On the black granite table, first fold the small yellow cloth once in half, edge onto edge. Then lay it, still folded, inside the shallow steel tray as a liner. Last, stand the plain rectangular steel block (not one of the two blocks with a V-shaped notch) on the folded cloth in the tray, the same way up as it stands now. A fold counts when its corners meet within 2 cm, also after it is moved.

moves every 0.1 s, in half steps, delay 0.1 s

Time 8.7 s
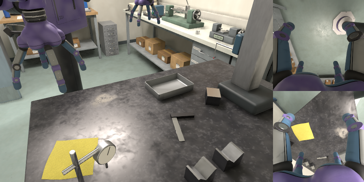C532 R423568394500600500581500559195t500390679i609500679m500609679r391500679 L511568609500600500461500408195t500610679i610500679m500390679r390500679

hold
Ri503500499r497500499
Ri513500494r487500494
Ri523500489r477500489
Ri526500486r474500486
Ri522500486r478500486
Ri515500488r485500488
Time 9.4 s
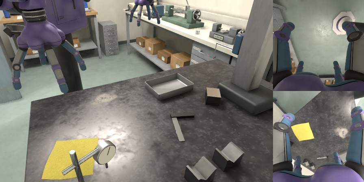C532 R423568394500600500581500559195t500390679i634500667m500609679r366500667 L511568609500600500461500408195t500610679i610500679m500390679r390500679

hold
Ri505500496r495500496
Rt500501500m500499500
Rt500512500m500488500
R500496500
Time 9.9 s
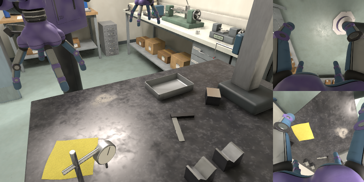C532 R423568394500600500581500559195t500391679i647500657m500608679r353500657 L511568609500600500461500408195t500610679i610500679m500390679r390500679

Rt500511500m500489500
Rt500506499m500490499
Rt500505500m500489500
Rt500505500m500489500
Rt500507500m500488500
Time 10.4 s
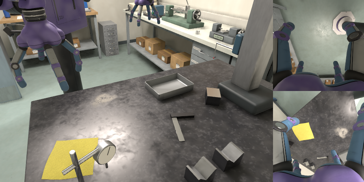C532 R423568394500600500581500559162t500407679i646500658m500589679r354500658 L511568609500600500461500408195t500610679i610500679m500390679r390500679

Rt500508500m500489500
Rt500508500m500489500
R503502501502498499500t500508500m500488500
R506506504503498496500t500508500m500488500
R508508503503498496500t500508500m500488500
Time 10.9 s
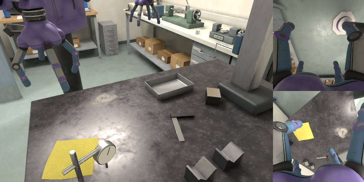C532 R423568394501600501581499559133t500419679i646500658m500572679r354500658 L511568609500600500461500408195t500610679i610500679m500390679r390500679

R509510504504496495500t500508500m500488500
R513510507504494495500t500508500m500488500
R515514508505494493500t500511500m500488500
R518514509507494492500t500512500m500488500
R519516511508494489500t500512500m500487500
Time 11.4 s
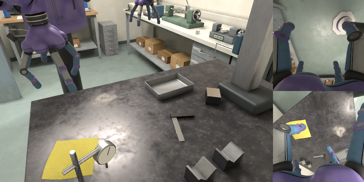C532 R427571396505600505578492563101t500433679i646500658m500554679r354500658 L511568609500600500461500408195t500610679i610500679m500390679r390500679

R522518511508494489500t500512500m500487500
R524520512508494489500t500512500m500487500
R526518511509492486500t500512500m500487500
R529518512510492484500t500512500m500489500
R531520513511494483500t500512500m500494500
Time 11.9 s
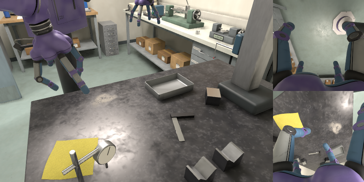C532 R433576400515598514572479566063t500452679i646500658m500535679r354500658 L511568609500600500461500408195t500610679i610500679m500390679r390500679

R534520514511494483500t500513500m500496500
R536520513511494481500t500512500
R536520513510496479500t500505498i499500501m500490496r501500501
R539520514511498477500t500503500i500500499m500499500r500500499
R540518513512498476500t500502500m500501500
